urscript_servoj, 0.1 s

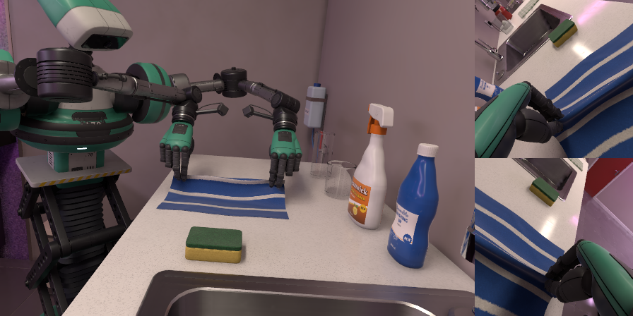R joints 109 -14 -95 91 -98 115 -32, 355 136 48, 0 0 -100, 68 -74 0, 0, tips 15 38 125, 20 50 125, 5 47 125, -10 40 64, -21 39 57. L joints -46 109 49 98 120 -49 -34, 528 305 49, 0 0 -100, -67 74 0, 0, tips 15 -39 125, 24 -48 125, 6 -48 126, -10 -40 61, -21 -39 55. Torso joints 227. Camera 1009 -329 304, -68 69 -24, 70 71 7
servoj([1.9015, -0.2486, -1.6584, 1.5824, -1.7141, 1.9999, -0.5544]) # right
rq_move(255) # right
set_thumb([0.015, 0.038, 0.125]) # right
set_index([0.020, 0.050, 0.125]) # right
set_middle([0.005, 0.047, 0.125]) # right
set_ring([-0.010, 0.040, 0.064]) # right
set_little([-0.021, 0.039, 0.057]) # right
servoj([-0.7965, 1.9019, 0.8486, 1.7181, 2.0880, -0.8552, -0.5912]) # left
rq_move(255) # left
set_thumb([0.015, -0.039, 0.125]) # left
set_index([0.024, -0.048, 0.125]) # left
set_middle([0.006, -0.048, 0.126]) # left
set_ring([-0.010, -0.040, 0.061]) # left
set_little([-0.021, -0.039, 0.055]) # left
set_torso([0.227])

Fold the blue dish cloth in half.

servoj([1.9104, -0.2473, -1.6491, 1.5787, -1.7077, 2.0070, -0.5628]) # right
set_thumb([0.020, 0.077, 0.103]) # right
set_index([0.018, 0.031, 0.115]) # right
set_middle([0.004, 0.028, 0.113]) # right
set_ring([-0.010, 0.040, 0.061]) # right
set_little([-0.020, 0.040, 0.055]) # right
servoj([-0.7901, 1.9092, 0.8529, 1.7071, 2.0968, -0.8692, -0.5918]) # left
set_thumb([0.021, -0.080, 0.102]) # left
set_index([0.017, -0.029, 0.115]) # left
set_middle([0.004, -0.028, 0.113]) # left
set_ring([-0.010, -0.040, 0.059]) # left
set_little([-0.021, -0.039, 0.053]) # left
